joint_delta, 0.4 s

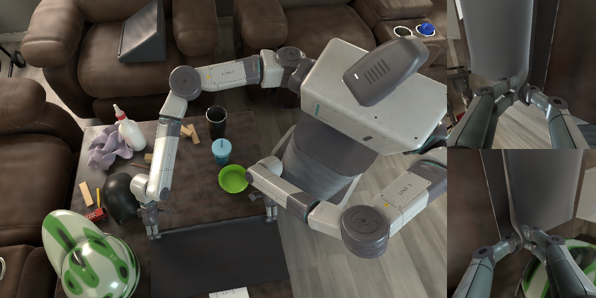R joints -62 133 57 75 122 -27 -37, 833 -354 36, 41 39 -83, 58 59 56, 0, tips 0 -7 146, 12 3 147, -12 5 147. L joints 114 -10 -119 89 -113 92 -28, 496 -38 35, 39 42 -82, -57 -58 -57, 0, tips 0 5 146, 12 -8 148, -12 -1 145. Torso joints 20. Camera 810 -32 1060, -38 -30 -87, -62 79 0

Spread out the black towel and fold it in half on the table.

R498500498498502503496500t500531479i500476486m500474485 L496497497496498498501500t500469478i500527485m500520488
